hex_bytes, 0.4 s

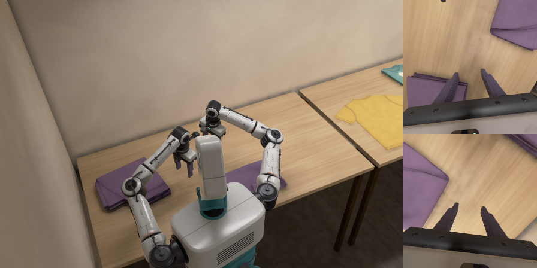R -29 1347 1428, -8 99 7, -76 -10 64, 64. L -160 1349 1278, -3 99 13, 76 10 -64, 63. Base. Camera 2278, -4 66 75, 100 6 0

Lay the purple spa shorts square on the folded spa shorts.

7F57FB8018017FA81D7FE8008008008008008008177FF7FF571
